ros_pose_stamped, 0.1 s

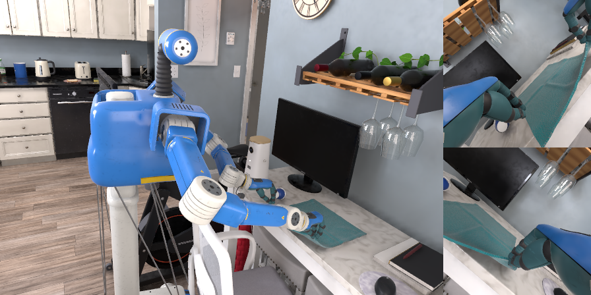R 532 -417 978, 39 14 -91, 89 19 41, 0, tips 15 41 125, 22 50 126, 4 50 125. L 482 -166 978, 49 -3 -87, -87 5 -49, 0, tips 15 -42 125, 22 -52 126, 4 -50 125. Base. Camera -120 -1244 1654, 30 89 -35, 95 -30 6
right_pose: {position: {x: 0.5320, y: -0.4168, z: 0.9781}, orientation: {x: 0.611, y: 0.763, z: 0.181, w: 0.108}}
right_gripper: {position: 0.0000}
right_thumb: {thumb_x: 0.0149, thumb_y: 0.0410, thumb_z: 0.1252}
right_index: {index_x: 0.0215, index_y: 0.0503, index_z: 0.1257}
right_middle: {middle_x: 0.0043, middle_y: 0.0500, middle_z: 0.1251}
left_pose: {position: {x: 0.4822, y: -0.1658, z: 0.9780}, orientation: {x: -0.665, y: 0.702, z: -0.185, w: 0.174}}
left_gripper: {position: 0.0000}
left_thumb: {thumb_x: 0.0148, thumb_y: -0.0419, thumb_z: 0.1249}
left_index: {index_x: 0.0215, index_y: -0.0516, index_z: 0.1260}
left_middle: {middle_x: 0.0038, middle_y: -0.0503, middle_z: 0.1252}
base: {forward: 0.0000, left: 0.0000, turn_left: 0.000}

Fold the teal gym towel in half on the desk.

right_thumb: {thumb_x: 0.0187, thumb_y: 0.0731, thumb_z: 0.1095}
right_index: {index_x: 0.0185, index_y: 0.0283, index_z: 0.1149}
right_middle: {middle_x: 0.0047, middle_y: 0.0404, middle_z: 0.1195}
left_pose: {position: {x: 0.4820, y: -0.1657, z: 0.9781}, orientation: {x: -0.666, y: 0.702, z: -0.185, w: 0.174}}
left_thumb: {thumb_x: 0.0157, thumb_y: -0.0454, thumb_z: 0.1240}
left_index: {index_x: 0.0208, index_y: -0.0484, index_z: 0.1250}
left_middle: {middle_x: 0.0039, middle_y: -0.0494, middle_z: 0.1245}
base: {forward: -0.0001, left: 0.0001, turn_left: 0.000}
